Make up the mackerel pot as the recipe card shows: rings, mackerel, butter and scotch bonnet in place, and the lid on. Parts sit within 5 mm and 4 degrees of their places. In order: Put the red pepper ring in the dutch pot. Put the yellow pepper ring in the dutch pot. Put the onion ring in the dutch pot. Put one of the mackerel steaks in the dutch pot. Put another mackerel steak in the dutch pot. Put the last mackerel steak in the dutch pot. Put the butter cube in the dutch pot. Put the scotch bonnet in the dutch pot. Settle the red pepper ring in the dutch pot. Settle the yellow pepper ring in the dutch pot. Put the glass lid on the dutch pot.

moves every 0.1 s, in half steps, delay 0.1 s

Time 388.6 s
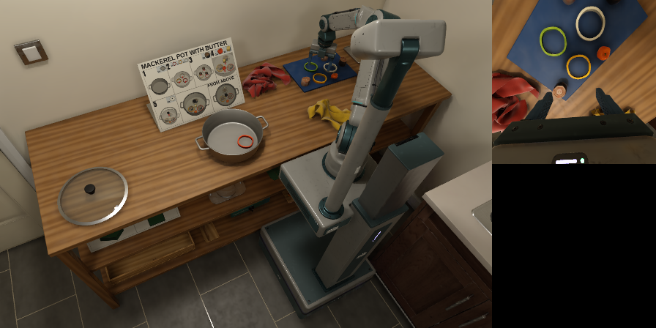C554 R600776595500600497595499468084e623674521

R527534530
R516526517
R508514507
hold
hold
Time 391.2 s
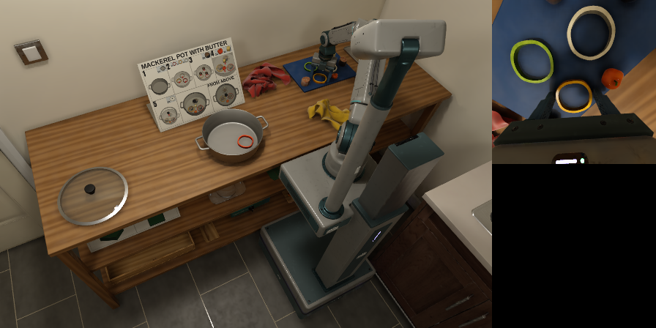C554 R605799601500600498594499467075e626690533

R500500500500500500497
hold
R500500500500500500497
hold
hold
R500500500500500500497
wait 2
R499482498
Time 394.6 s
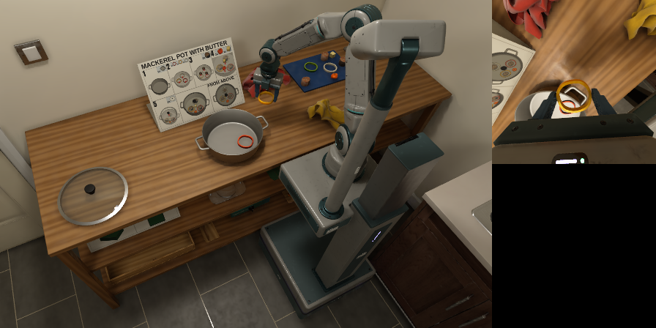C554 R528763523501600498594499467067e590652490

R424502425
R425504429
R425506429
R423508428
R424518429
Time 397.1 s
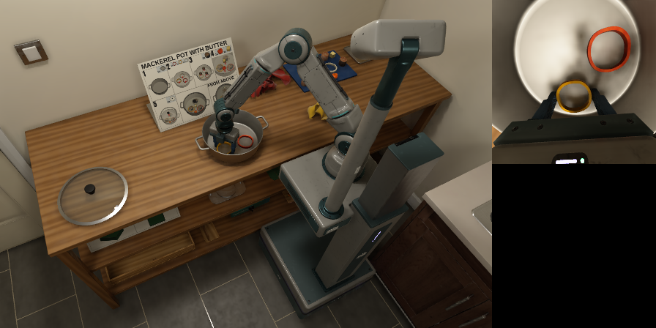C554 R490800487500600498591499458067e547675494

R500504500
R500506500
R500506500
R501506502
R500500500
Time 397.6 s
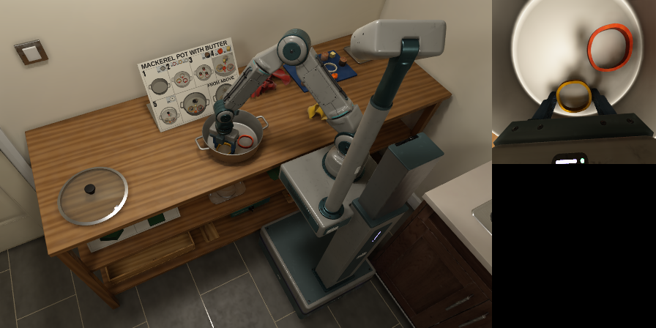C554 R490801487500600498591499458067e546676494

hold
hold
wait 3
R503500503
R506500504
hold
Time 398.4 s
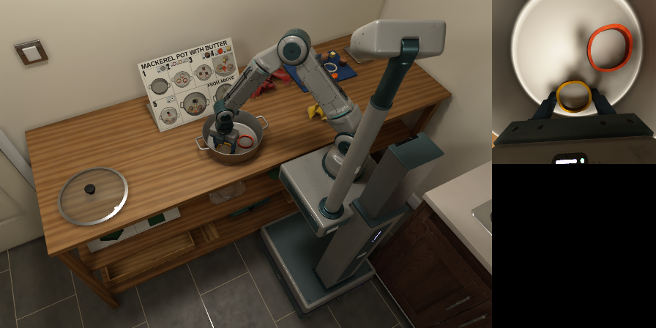C554 R490801487500600498591499458067e547676494

hold
hold
R500500500500500500516
hold
hold
hold
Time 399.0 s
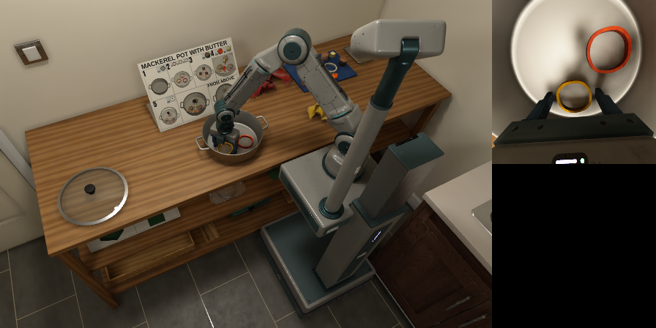C554 R490801487500600498591499457083e547675494

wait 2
R500482500
R500464500
R501444502
R504430505
R511414510
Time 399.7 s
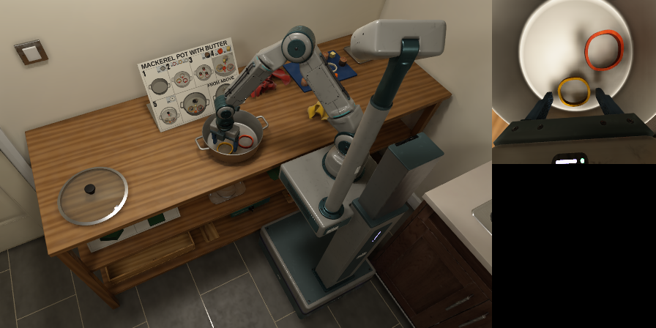C554 R490792487500600498591499458083e553669493

R522408514e561454494
R538416531
R554428550500496500500
R564444563500490500500
R571462569499486498500
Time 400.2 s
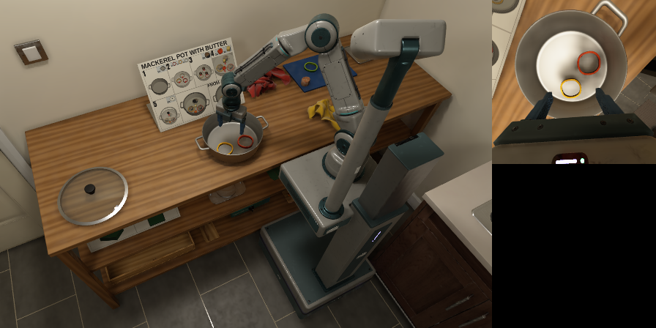C554 R498772494499600498591500459083e568659491

R574478570499482498500
R575486569499480498500
R575490569500478500500e557490509
R574496570500476500500
R573498572500474500500
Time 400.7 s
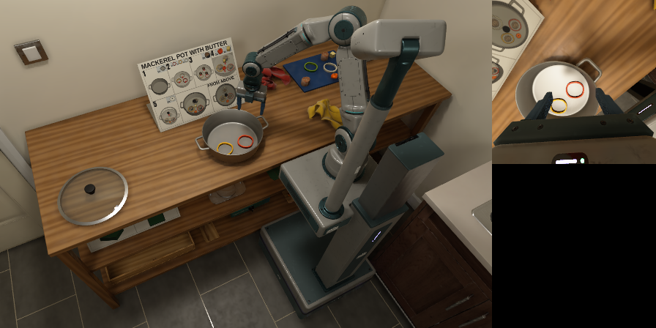C554 R520765514500600498597500477083e587653492

R574496574499474498500
R573498577499472498500
R573502577500470500500
R573504577502468499500e546508528
R573502579502468499500
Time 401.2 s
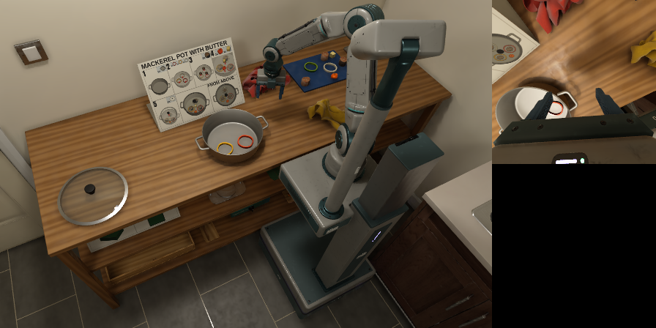C554 R538765532500600497600500500083e597653495

R573502579500468500500
R574504576500468500500
R575506573502468499500
R575508573502468499500
R574508576500470500500e549528535
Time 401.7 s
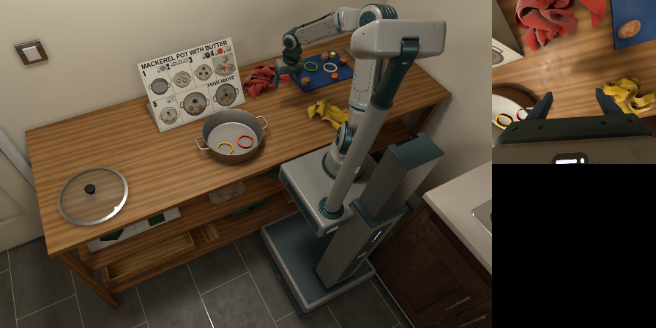C554 R560766554501600498595499532083e611658504

R574508574500470500500
R574508574500470500500
R572508575502470499500
R567512575502470499500e543540537
R565514574501472497500
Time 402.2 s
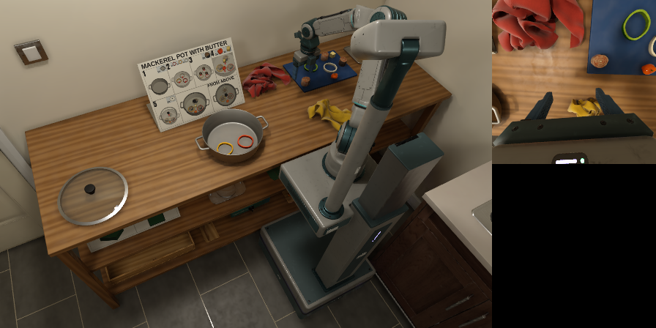C554 R578768573501600498583500555083e622665511

R565514576500474500500
R569514578500474500500
R574514580502476499500
R572514579502478499500e533556538
R567518579500480500500
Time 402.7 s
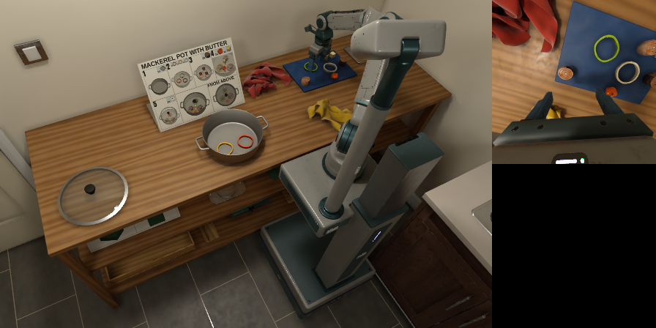C554 R597772593502600499567499574083e632677521

R567522579500484500500
R566524577502488499500
R562522573502492499500
R555524563
R544526553
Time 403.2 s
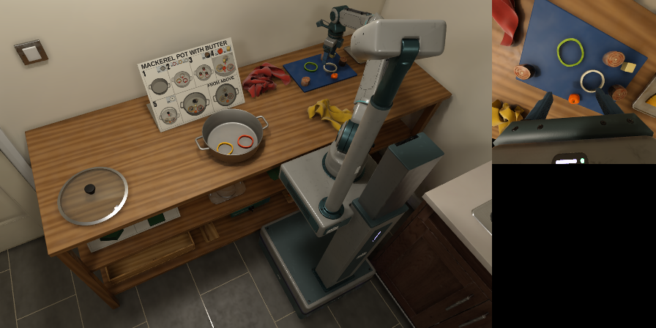C554 R615777614502600499556500583083e636695532

R530524537
R519522522
R509514509
R503504503
hold
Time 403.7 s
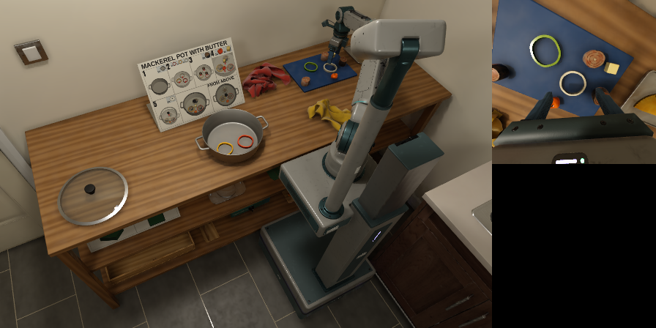C554 R623783622502600499556499583083e635706538

hold
R500510500
R498522501
R497536499
R497544499e507524506
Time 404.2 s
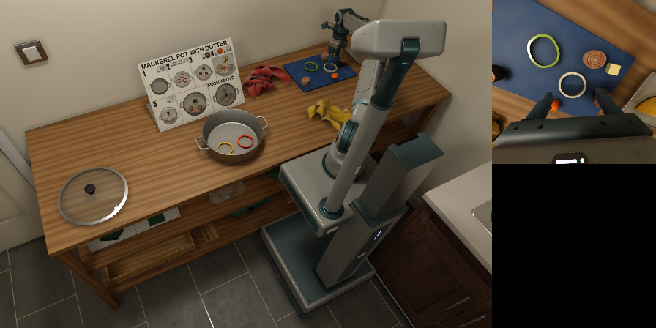C554 R622787623502600499556499583083e635707538

R498546501
R500546500
R499538498
R499528498
R500514500
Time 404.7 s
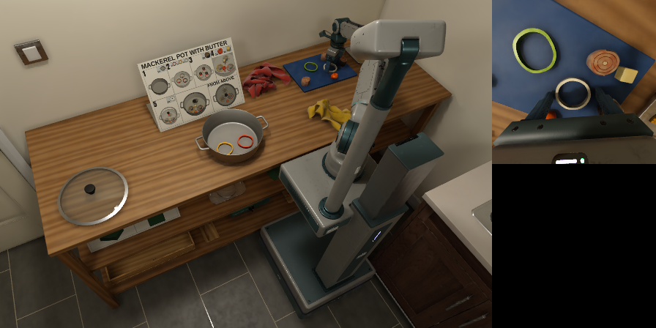C554 R622798622502600499556499583083e636713540

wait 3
R502500499500500500497
R502500499500500500496
R500500500500500500508
hold
hold
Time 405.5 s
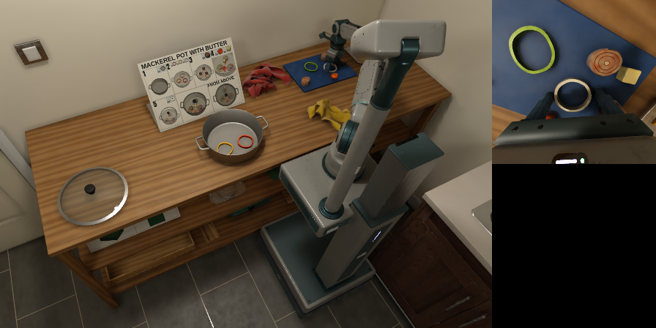C554 R622799622502600499556499583083e636714540

R500498500500500500508
hold
R500500500500500500497
hold
R499500498500500500497
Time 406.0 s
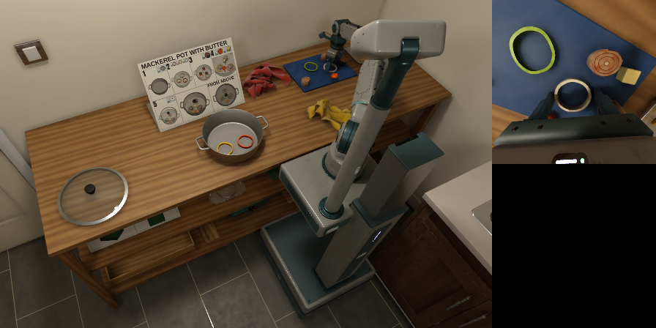C554 R622799622502600499556499583077e636713540

hold
R500500500500500500497
hold
R500500500500500500497
hold
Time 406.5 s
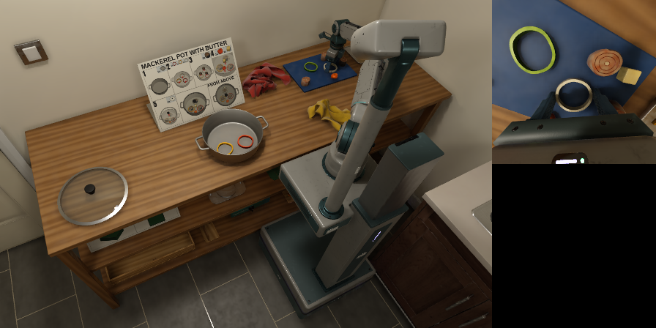C554 R622799622502600499556499583070e636713540

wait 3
R500482500
R499464498
R495444494
R489432485
R479422474
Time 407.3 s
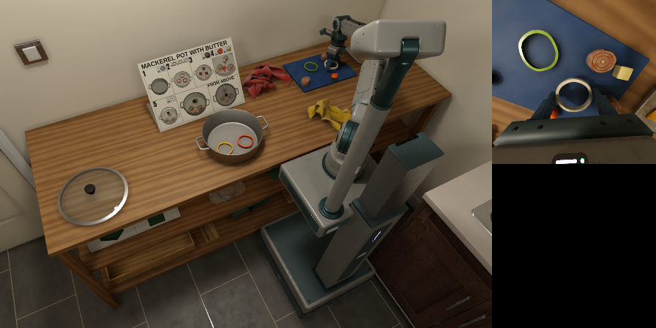C554 R621790621502600499556499583070e636706537

R469422461e507432468
R452430447
R440442437
R432454432
R429464431
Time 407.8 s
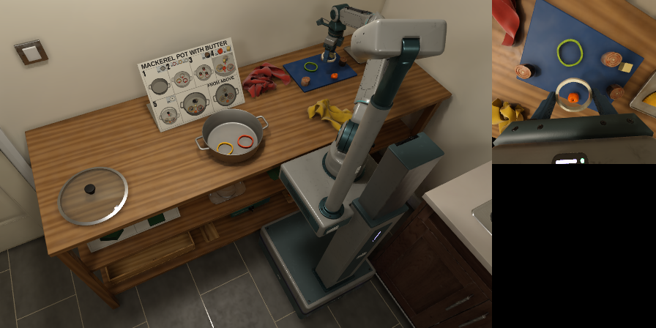C554 R611773611502600500556499583070e636690530

R426474430e486448465
R427480428
R426484426
R424484425
R421488424
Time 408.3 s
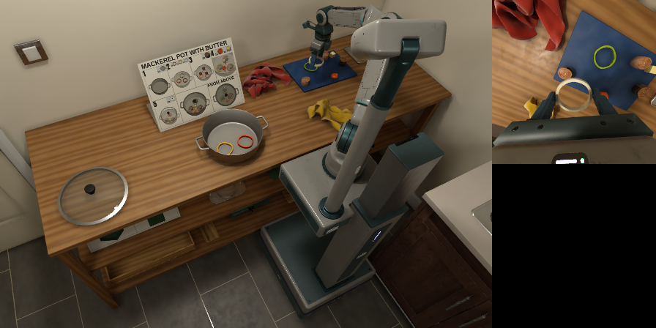C554 R590766590503600500556499583070e629673518

R422492426e471468476
R422492426
R420492427
R418492427
R419494429e464480484
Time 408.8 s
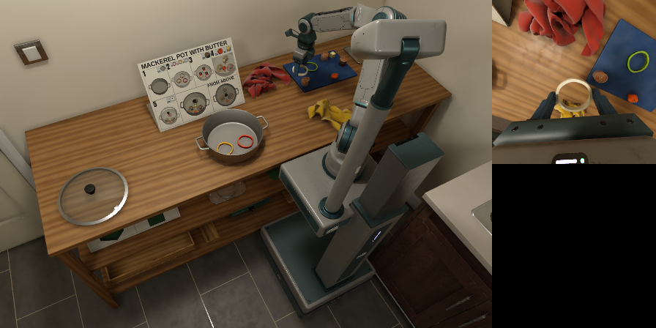C554 R571764572502600500556499583070e622666513

R422496430
R423498432
R421498433
R419498434
R419498434e458496495
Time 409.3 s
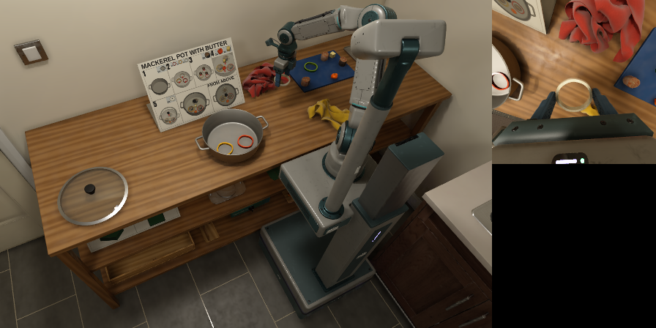C554 R547763552503600500556499583070e608660508

R419498434
R419500434
R417500435
R418502436
R421504437e447512504
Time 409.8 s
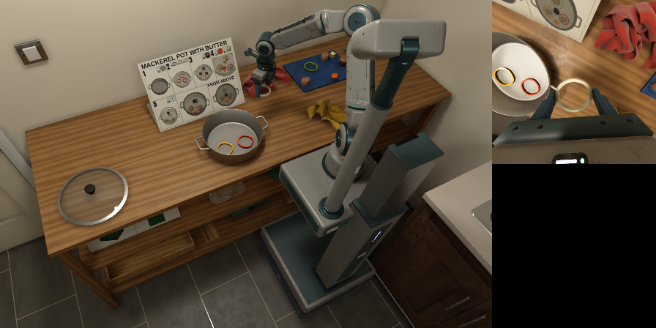C554 R527763536503600500556499583070e597660507

R419506438
R417508439
R418518441
R422532445
R432556456e431542516
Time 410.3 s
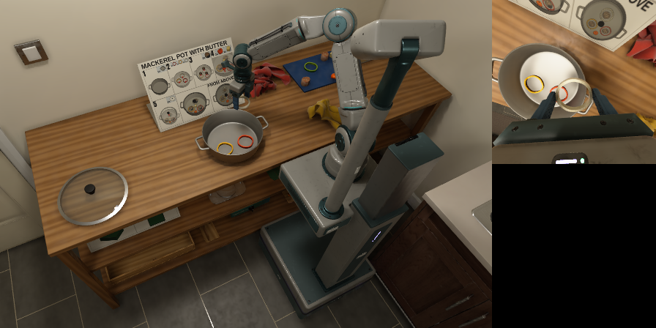C554 R505765519503600499556499583070e580664508

R441576468
R462590480
R483592488
R496584495
R500570500e473536517
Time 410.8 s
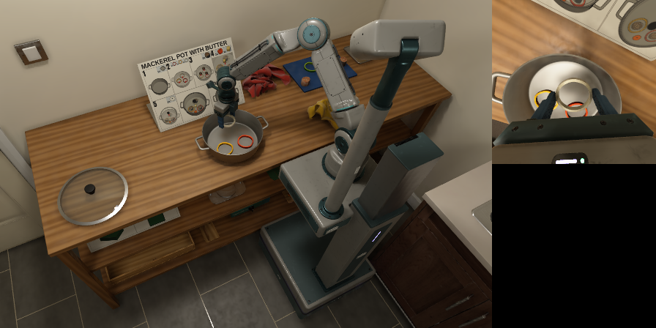C554 R492788511503600499556499583070e561679513

R500554500
R502538499
R502520499
hold
hold
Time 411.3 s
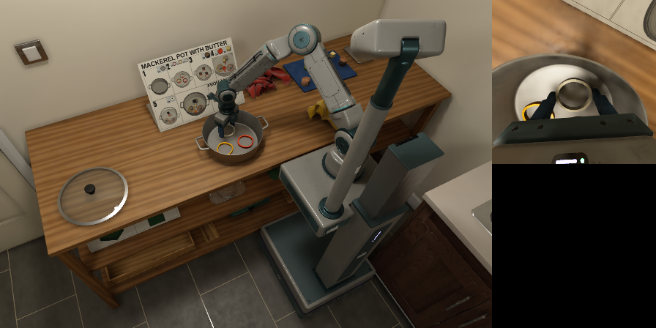C554 R492799511502600499556499583070e558683515

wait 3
R501502502
R499504503
R499506503
R501506502
R501506502
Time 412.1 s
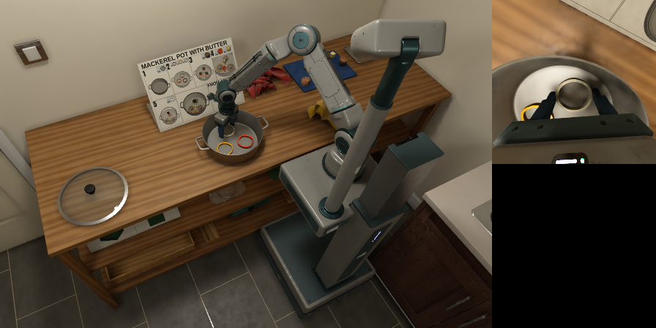C554 R492799512502600499556499583070e558684515

R500506500
R500504500
R502504499
R500504500
R500500500
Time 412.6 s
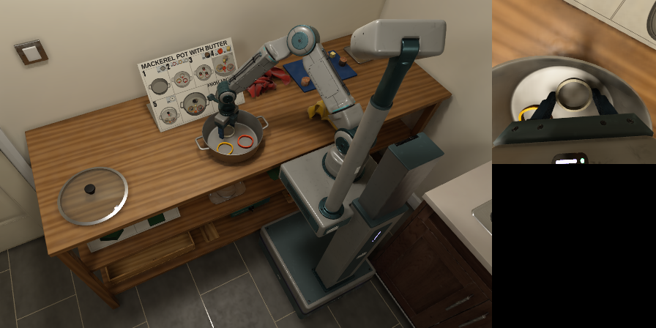C554 R492801512502600499556499583070e557684515

hold
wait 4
R500500500500500500510
hold
hold
hold
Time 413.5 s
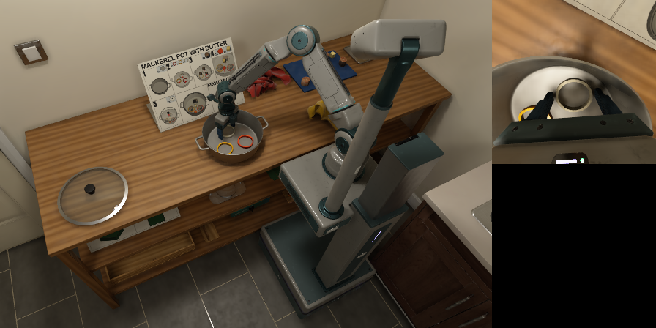C554 R492801512502600499556499583080e557684515

R500482500
R500464500
R503444501
R503430503
R511416510
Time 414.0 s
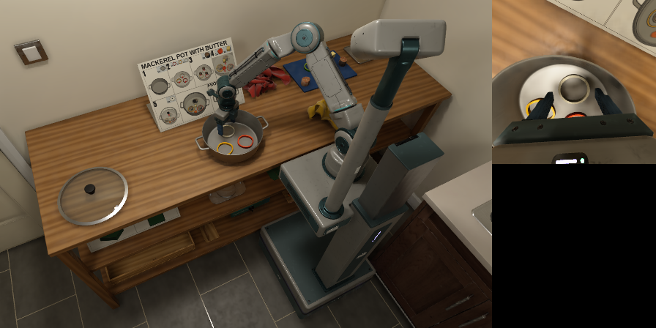C554 R492792512502600499556499583080e560680514

R523408516
R541412527e564454491
R556424540500502500500
R570446552500506500500
R580464554500510500497
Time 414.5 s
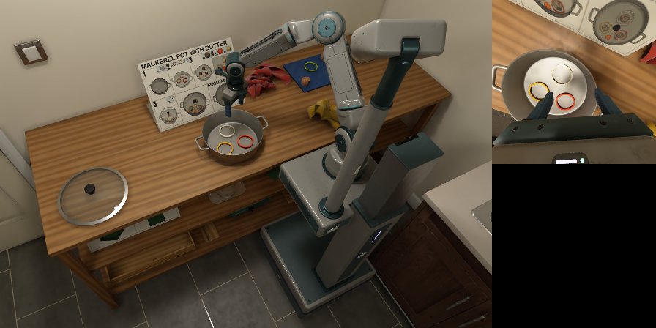C554 R504769521502600500558499582080e579666509

R584478558502514499508
R586486562502514499497e562478491
R584490563503516501500
R584492563503518501497
R586494562503518501500
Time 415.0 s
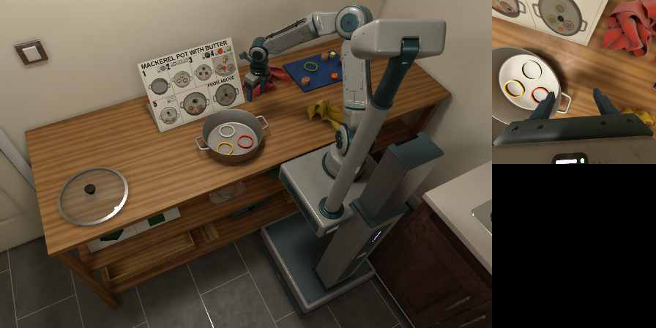C554 R527765537501600501569498573072e595659506

R585496565503518501497e551492496
R585498565503520501500
R585502565503522501497
R582504564503522501500
R580506565503522501497
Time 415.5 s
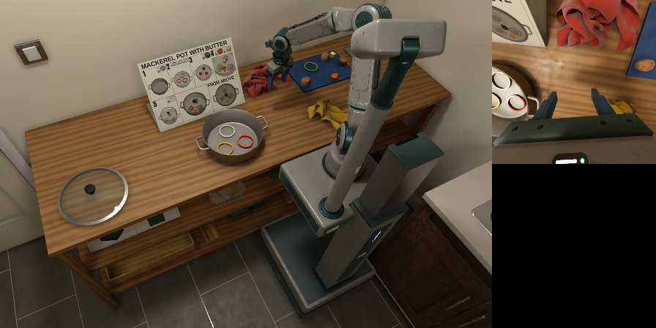C554 R549765553500600503581498559066e607658504

R582506568503522501500
R581506571503524501497e535512515
R580508569504524500500
R579510567504522500497
R579508567503522501500
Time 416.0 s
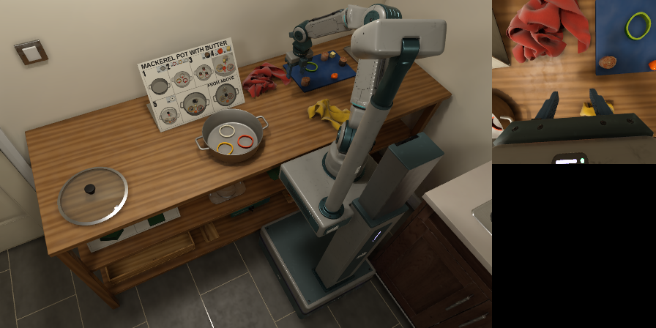C554 R569767570500600506591497542057e614660507

R582510568503524501497e534522522
R583510570503522501500
R583510570503520501500
R582510568504520500500
R580512569504520500500
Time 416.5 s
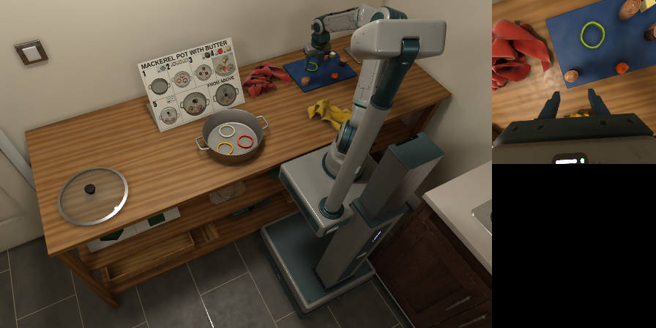C554 R593769590500600508598498521054e624667514

R580512569503520503500e533536529
R580514569503518503500
R578514570503518501500
R576516571502516499500
R574518570502514499500e526556537
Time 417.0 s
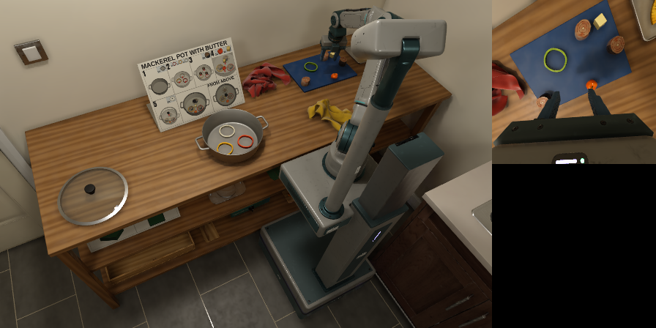C554 R612773606500600510600499505054e630676521

R576520571504512500500
R575524567503510501500
R570530562502506499500
R559532557
R548530546
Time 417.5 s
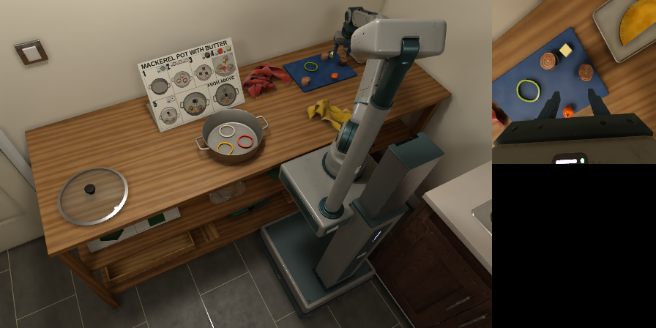C554 R632779624501599511600499497054e636693531

R533524533
R520520524
R508512512
R502504504
hold
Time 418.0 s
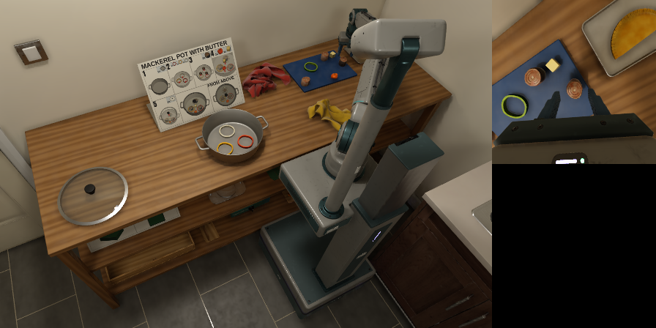C554 R639785631501599511600499497054e636706537

hold
R500508500
R501516502
R501526502
R501532502
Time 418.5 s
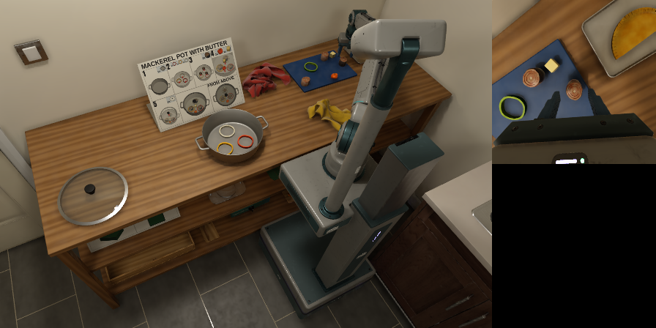C554 R639788631501599512600499497054e636708538

R500534500
R500534500
R500528500
R501520502
hold
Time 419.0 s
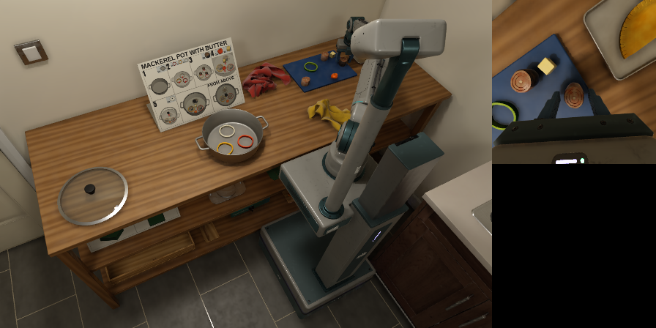C554 R639795631501599512600499497054e636711539

hold
R499500498
hold
hold
R500500500500500500497
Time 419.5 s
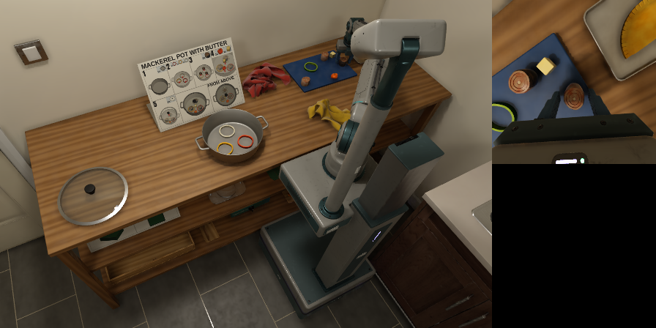C554 R639796631501599512600499497054e636712539

R500500500500500500496
hold
R500500500500500500497
hold
R500500500500500500497
